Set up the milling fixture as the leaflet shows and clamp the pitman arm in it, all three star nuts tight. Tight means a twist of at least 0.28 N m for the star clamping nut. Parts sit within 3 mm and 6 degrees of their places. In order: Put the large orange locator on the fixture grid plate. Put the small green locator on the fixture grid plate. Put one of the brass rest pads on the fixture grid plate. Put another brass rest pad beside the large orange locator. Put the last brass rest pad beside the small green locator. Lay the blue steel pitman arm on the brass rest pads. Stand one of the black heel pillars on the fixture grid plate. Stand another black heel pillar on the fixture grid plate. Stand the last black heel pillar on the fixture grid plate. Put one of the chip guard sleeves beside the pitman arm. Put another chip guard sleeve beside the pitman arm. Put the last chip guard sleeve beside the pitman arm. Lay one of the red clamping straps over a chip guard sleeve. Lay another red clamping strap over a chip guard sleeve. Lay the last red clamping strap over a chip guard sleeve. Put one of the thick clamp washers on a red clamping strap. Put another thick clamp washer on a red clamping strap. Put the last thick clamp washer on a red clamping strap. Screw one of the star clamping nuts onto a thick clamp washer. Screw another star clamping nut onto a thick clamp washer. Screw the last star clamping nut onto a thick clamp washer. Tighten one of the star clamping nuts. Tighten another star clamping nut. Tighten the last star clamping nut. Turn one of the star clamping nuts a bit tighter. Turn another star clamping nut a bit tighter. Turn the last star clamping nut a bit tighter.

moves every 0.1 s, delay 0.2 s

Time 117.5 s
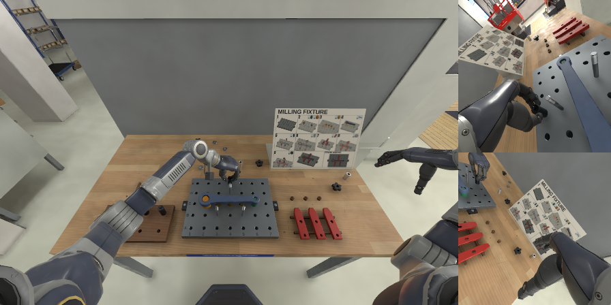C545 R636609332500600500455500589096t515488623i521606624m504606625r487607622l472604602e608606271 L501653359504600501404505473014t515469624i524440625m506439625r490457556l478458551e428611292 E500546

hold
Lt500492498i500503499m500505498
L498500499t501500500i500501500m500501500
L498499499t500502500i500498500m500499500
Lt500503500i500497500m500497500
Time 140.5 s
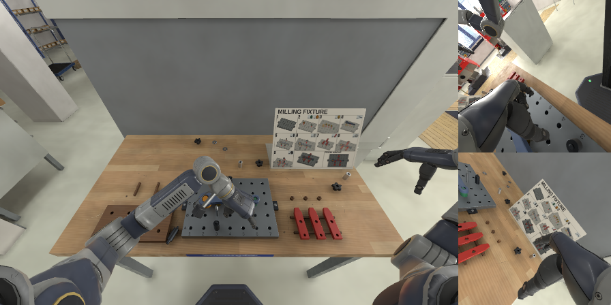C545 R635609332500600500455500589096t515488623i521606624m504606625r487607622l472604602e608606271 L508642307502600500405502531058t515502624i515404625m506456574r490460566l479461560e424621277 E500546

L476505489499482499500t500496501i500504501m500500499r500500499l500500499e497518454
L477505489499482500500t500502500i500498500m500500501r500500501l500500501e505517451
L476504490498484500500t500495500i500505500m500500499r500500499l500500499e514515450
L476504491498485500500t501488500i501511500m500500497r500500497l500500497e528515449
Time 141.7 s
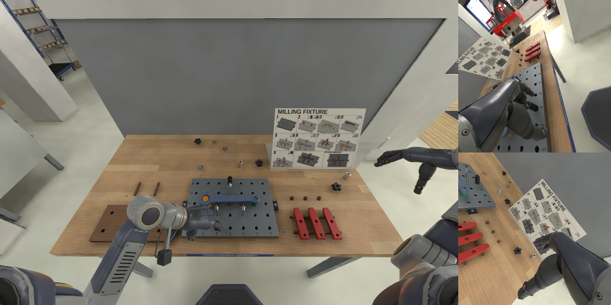C545 R636609332500600500455500589096t515488623i521606624m504606625r487607622l472604602e608606271 L480646298506600498408505461053t515500624i515407625m506456574r490460566l478461559e417627229 E500546

L474504503498483499500e465472485
L473505505498482499500e466470489
L474505506498482499500e469470491
L474505506498483499500e474472493
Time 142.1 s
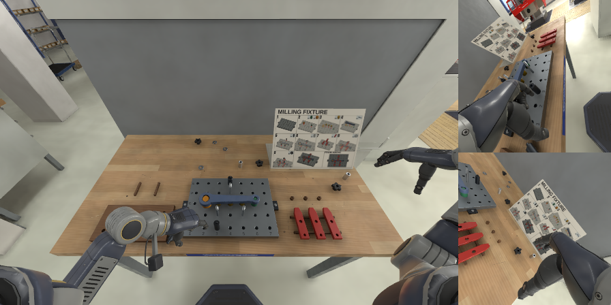C545 R636609332500600500455500589096t515488623i521606624m504606625r487607622l472604602e608606271 L468649299508600496421504439054t515500624i515406625m506456574r490460566l478461559e402615222 E500546

L474504506498483500500e479474494
L475503506498483500500e483477495
L475503507498483500500e486479496
L478507506499484500500e490484497
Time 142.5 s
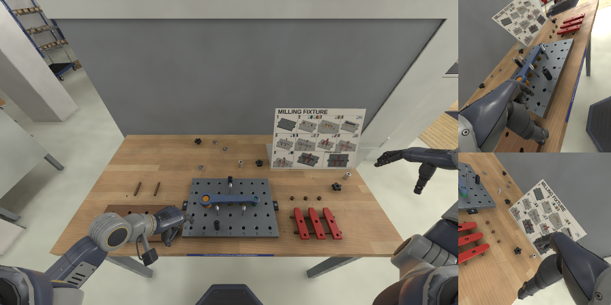C545 R636609332500600500455500589096t515488623i521606624m504606625r487607622l472604602e608606271 L457651302510599495440502420054t515500624i515406625m506456574r490460566l478461559e392603219 E500546

L484514504499488500500e494490498
L490514502499492500500e498496500
Le499499500
L499501499
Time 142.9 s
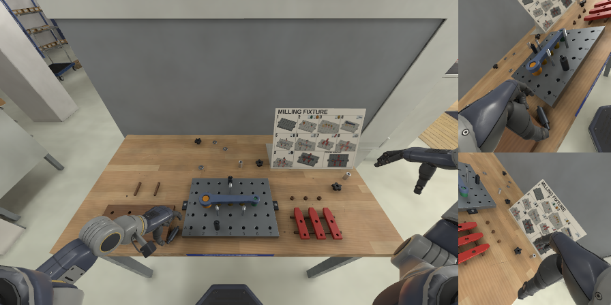C545 R636609332500600500455500589096t515488623i521606624m504606625r487607622l472604602e608606271 L449655304512599495458500409054t515500624i515406625m506456574r490460566l478461559e389598218 E500546

hold
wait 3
L500500499
L501500499
hold
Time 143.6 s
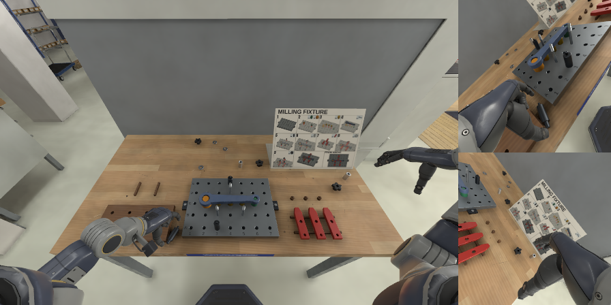C545 R636609332500600500455500589096t515488623i521606624m504606625r487607622l472604602e608606271 L449656304512599495460500408054t515500624i515406625m506456574r490460566l478461559e389598218 E500546

hold
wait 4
L498508500e495495506
L496515501e490489511
L496517501e490489512
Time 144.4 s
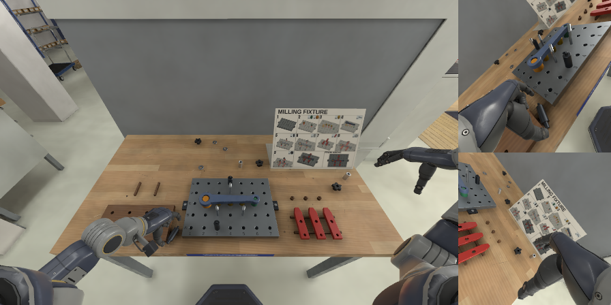C545 R636609332500600500455500589096t515488623i521606624m504606625r487607622l472604602e608606271 L449656305512599495460500408054t515500624i515406625m506456574r490460566l478461559e388598219 E500546

L498516499e493492512
L499513498e495495509
L499510498e497497506
Le499499504
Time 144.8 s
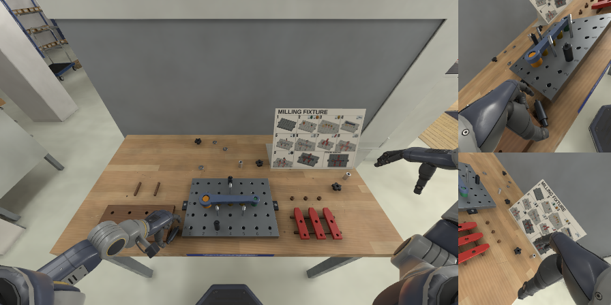C545 R636609332500600500455500589096t515488623i521606624m504606625r487607622l472604602e608606271 L448663305512599495460500409054t515500624i515406625m506456574r490460566l478461559e385594224 E500546

L500501499
hold
hold
Lt500494500i500506500
hold
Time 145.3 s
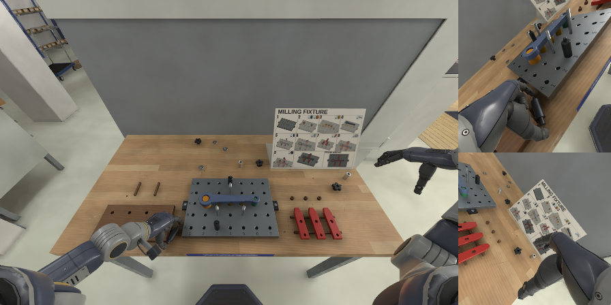C545 R636609332500600500455500589096t515488623i521606624m504606625r487607622l472604602e608606271 L448665305512599495460500408054t515500624i515406625m506456574r490460566l478461559e384593224 E500546

Lt500494500i500506500
Lt500495500i500506500
Lt500499500i500506500
Lt500495500
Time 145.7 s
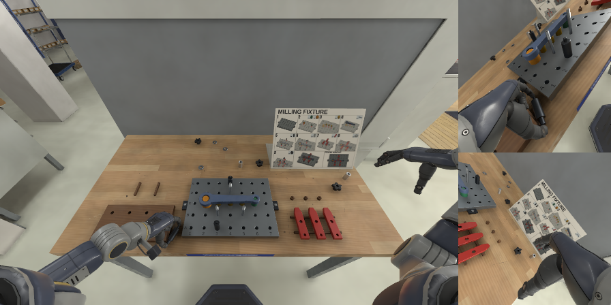C545 R636609332500600500455500589096t515488623i521606624m504606625r487607622l472604602e608606271 L448665305512599495460500408045t515494624i515413625m506456574r490460566l478461559e384593224 E500546

Lt500486500i501513500m500500497r500499498l501500498
Lt501476498i502521498r500500497
Lt501474498i502523498m500500497r500500497l501500497
Lt502474497i502524497m500500497r500500497
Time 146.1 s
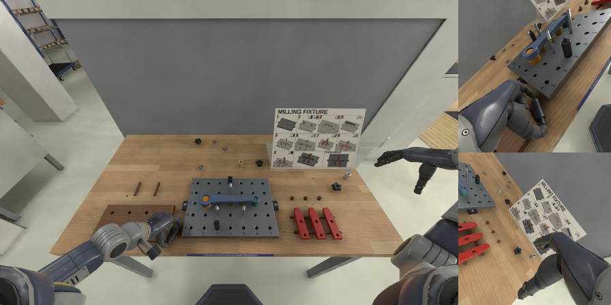C545 R636609332500600500455500589096t515488623i521606624m504606625r487607622l472604602e608606271 L448665305512599495460500408043t515493624i515415625m506456572r490460564l479461558e385593224 E500546

Lm500500497r500500497l501500497
Lm500500497r500500497
Lm500500497r500500497l500500498
L499495499m500500497r500500497l500500498
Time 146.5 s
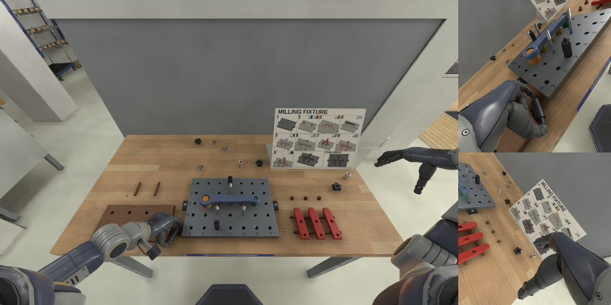C545 R636609332500600500455500589096t515488623i521606624m504606625r487607622l472604602e608606271 L448665305512599495460500408042t515492624i515415625m506456569r490460561l479461555e385593224 E500546

L499487499500498500500e495490504
L500482502500494500500t501475497m500500497r500499498l500499498e496493503
L498480507500488501500e503505499
L497483512500483501500e507515500
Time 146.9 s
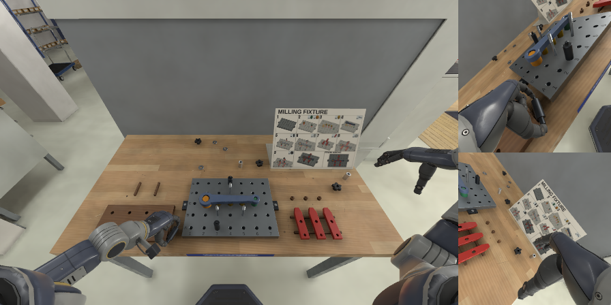C545 R636609332500600500455500589096t515488623i521606624m504606625r487607622l472604602e608606271 L448661305512599495463500407042t515492624i515415625m506456565r491460558l479460553e383591225 E500546

L495488517500482501500m500499499r499499499l500499499e508518507
L495493519500482501500e508519513
L494496519500482501500e508518516
L495498520500482501500t502475497r500498499l500499500e510520517
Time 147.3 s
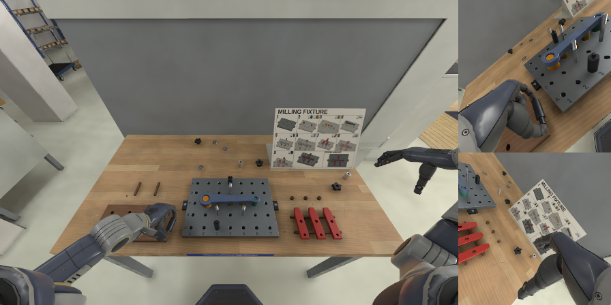C545 R636609332500600500455500589096t515488623i521606624m504606625r487607622l472604602e608606271 L446656312511599498489499401042t515492624i515415625m506455563r490459557l478459551e386598227 E500546

L496498520501482501500e516525516
L496498519501482501500e519527515
L495499519501482501500
L495500519501482501500
